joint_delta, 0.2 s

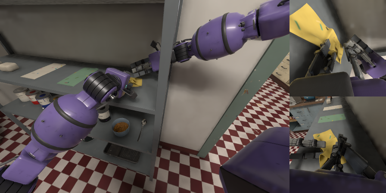R joints -7 130 17 96 34 27 -87, 710 -258 979, 62 65 -44, 58 -76 -31, 0. L joints 88 26 -39 111 -161 72 -70, 674 -193 960, 73 -55 -41, 12 -49 87, 42. Torso joints 295. Camera 213 -41 1232, 68 -38 -62, -48 -87 0

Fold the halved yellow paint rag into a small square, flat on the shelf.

R512483508542507441493500 L500500499499499500500501
